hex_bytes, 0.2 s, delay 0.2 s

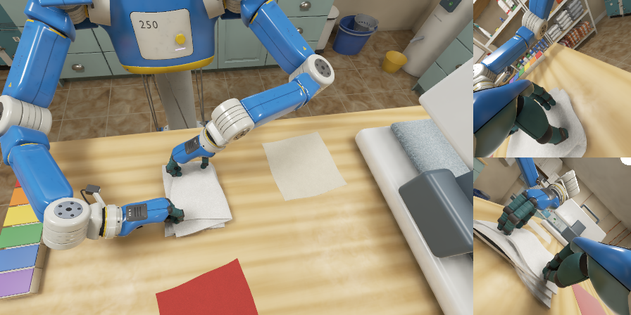R -111 598 184, 41 91 10, 88 -42 21, 0, tips 15 43 123, 22 49 125, 6 47 124. L -86 599 325, 0 100 0, 97 0 23, 52, tips 15 -13 124, 21 -80 125, 4 -80 125. Base. Camera 1532, 6 85 52, 100 -7 0

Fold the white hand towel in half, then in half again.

8E17E976B74C79E8CA9A27FE7888057FE8577FF7F884E7F27FF804800800800800777800800800800800800800800800800800800
